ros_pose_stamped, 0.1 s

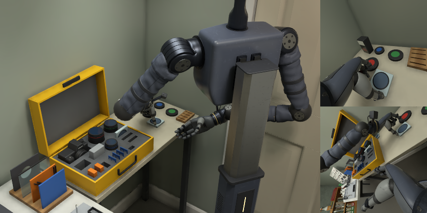R 174 112 161, -51 86 -9, 78 42 -46, 96, tips 15 -12 123, 21 106 124, 4 106 125, -13 107 122, -28 104 102. L 512 145 37, 1 -30 -95, -99 14 -5, 55, tips 15 1 125, 16 -95 125, 6 -43 74, -10 -40 66, -21 -39 59. Base. Camera -1264 837 1290, 79 -32 -53, -36 -93 3
right_pose: {position: {x: 0.1742, y: 0.1124, z: 0.1609}, orientation: {x: -0.508, y: -0.535, z: -0.185, w: 0.650}}
right_gripper: {position: 0.0960}
right_thumb: {thumb_x: 0.0150, thumb_y: -0.0120, thumb_z: 0.1231}
right_index: {index_x: 0.0211, index_y: 0.1057, index_z: 0.1242}
right_middle: {middle_x: 0.0040, middle_y: 0.1062, middle_z: 0.1253}
right_ring: {ring_x: -0.0125, ring_y: 0.1067, ring_z: 0.1216}
right_little: {little_x: -0.0281, little_y: 0.1044, little_z: 0.1022}
left_pose: {position: {x: 0.5124, y: 0.1452, z: 0.0368}, orientation: {x: 0.643, y: -0.750, z: 0.119, w: 0.097}}
left_gripper: {position: 0.0546}
left_thumb: {thumb_x: 0.0147, thumb_y: 0.0007, thumb_z: 0.1245}
left_index: {index_x: 0.0156, index_y: -0.0945, index_z: 0.1254}
left_middle: {middle_x: 0.0061, middle_y: -0.0432, middle_z: 0.0743}
left_ring: {ring_x: -0.0097, ring_y: -0.0401, ring_z: 0.0657}
left_little: {little_x: -0.0213, little_y: -0.0393, little_z: 0.0594}
base: {forward: 0.0000, left: 0.0000, turn_left: 0.000}

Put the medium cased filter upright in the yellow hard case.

right_pose: {position: {x: 0.1741, y: 0.1124, z: 0.1609}, orientation: {x: -0.508, y: -0.535, z: -0.185, w: 0.650}}
right_thumb: {thumb_x: 0.0149, thumb_y: -0.0119, thumb_z: 0.1231}
right_index: {index_x: 0.0211, index_y: 0.1056, index_z: 0.1243}
right_middle: {middle_x: 0.0039, middle_y: 0.1062, middle_z: 0.1253}
right_ring: {ring_x: -0.0126, ring_y: 0.1067, ring_z: 0.1216}
left_pose: {position: {x: 0.5148, y: 0.1460, z: 0.0375}, orientation: {x: 0.587, y: -0.797, z: 0.101, w: 0.097}}
left_gripper: {position: 0.0549}
left_thumb: {thumb_x: 0.0156, thumb_y: 0.0006, thumb_z: 0.1245}
left_index: {index_x: 0.0156, index_y: -0.0947, index_z: 0.1254}
left_middle: {middle_x: 0.0061, middle_y: -0.0432, middle_z: 0.0744}
left_ring: {ring_x: -0.0097, ring_y: -0.0402, ring_z: 0.0658}
left_little: {little_x: -0.0213, little_y: -0.0397, little_z: 0.0591}
base: {forward: 0.0001, left: 0.0001, turn_left: 0.000}
